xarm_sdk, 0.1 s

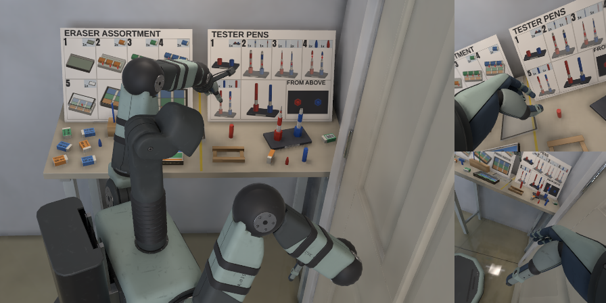R 372 -75 110, -34 24 -91, 65 76 -4, 81, tips 13 -10 103, 18 89 104, 3 89 105, -11 90 102. L 453 512 174, 46 -9 -88, -14 -99 3, 10, tips 12 -24 105, 13 -55 105, 5 -37 62, -8 -34 55. Base. Camera -169 -718 1158, 36 66 -66, 89 -44 4
right.set_servo_cartesian([372.4, -74.7, 110.0, -177.4, -24.6, 138.7])
right.set_gripper_position(850)
right.move_thumb(12.5, -10.3, 103.3)
right.move_index(17.7, 89.0, 104.3)
right.move_middle(3.3, 89.5, 105.3)
right.move_ring(-10.5, 89.9, 102.2)
left.set_servo_cartesian([452.9, 512.3, 174.2, 178.3, -28.0, -7.1])
left.set_gripper_position(100)
left.move_thumb(12.4, -23.5, 104.9)
left.move_index(13.0, -54.6, 105.3)
left.move_middle(5.3, -36.7, 61.9)
left.move_ring(-8.4, -33.7, 55.2)
base.move(0.0, 0.0, 0.0)

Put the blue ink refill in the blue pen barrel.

right.set_servo_cartesian([372.6, -75.3, 110.0, -177.5, -24.7, 138.7])
left.set_servo_cartesian([393.3, 539.4, 175.6, 179.3, -27.6, 0.5])
left.set_gripper_position(101)
left.move_thumb(12.5, -23.6, 104.9)
left.move_index(12.8, -54.3, 105.4)
left.move_ring(-8.4, -33.7, 54.7)
base.move(0.1, 0.0, 0.0)
